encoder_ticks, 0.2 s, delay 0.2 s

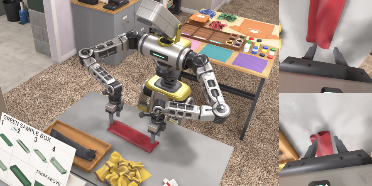R joints 79 30 -96 107 -103 82 -16, 390 -84 875, 0 -1 -100, -100 -7 0, 55. L joints 61 48 -77 116 69 -90 -20, 374 178 872, 0 0 -100, -100 -8 0, 55. Torso joints 433. Base. Camera 1328 688 1952, -67 -44 -59, -58 81 5
2942,2392,953,3261,874,2984,1862,55,2740,2599,1174,3370,2832,1021,1824,55,433,0,0,2048

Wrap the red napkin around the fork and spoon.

2918,2388,937,3250,846,2962,1863,55,2714,2591,1159,3349,2800,1049,1817,55,433,0,0,2048
